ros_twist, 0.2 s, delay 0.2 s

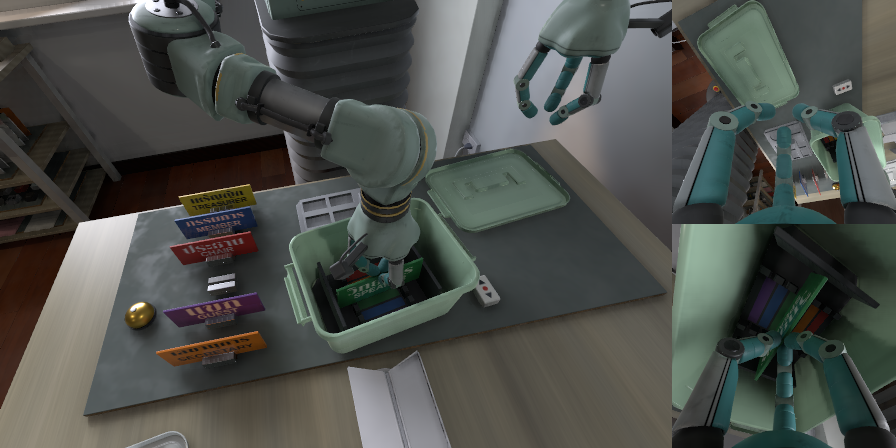R 599 -68 100, 0 0 -100, -99 -12 0, 4, tips 0 -12 146, 7 5 146, -7 5 146. L 495 222 261, 0 0 -100, 99 12 0, 23, tips 0 20 146, 17 -10 146, -17 -10 146. Base. Camera 863 -173 554, -64 10 -76, 24 97 -7

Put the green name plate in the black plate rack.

right_twist: {linear: {x: 0.005, y: 0.001, z: -0.022}, angular: {x: 0.00, y: 0.00, z: 0.00}}
right_gripper: {position: 0.000}
right_thumb: {thumb_x: 0.000, thumb_y: -0.006, thumb_z: 0.002}
right_index: {index_x: 0.010, index_y: 0.002, index_z: 0.002}
right_middle: {middle_x: -0.007, middle_y: 0.002, middle_z: 0.002}
left_twist: {linear: {x: 0.000, y: 0.000, z: 0.000}, angular: {x: 0.00, y: 0.00, z: 0.00}}
left_gripper: {position: 0.023}
left_thumb: {thumb_x: 0.000, thumb_y: 0.000, thumb_z: 0.000}
left_index: {index_x: 0.000, index_y: 0.000, index_z: 0.000}
left_middle: {middle_x: 0.000, middle_y: 0.000, middle_z: 0.000}
cmd_vel: {linear: {x: 0.000, y: 0.000}, angular: {z: 0.00}}
